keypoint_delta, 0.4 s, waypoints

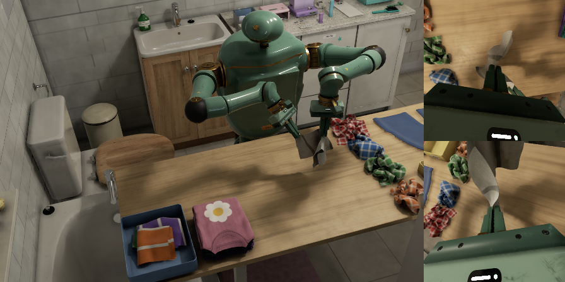R 258 1061 1368, 54 76 -36, -64 9 -77, 3. L 340 993 1281, -6 99 -14, -99 -5 9, 2. Base. Camera 1243, -4 62 79, 100 7 0

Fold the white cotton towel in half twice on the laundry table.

R519492520468526511456526509 L497524498502502509510502519 B500500500
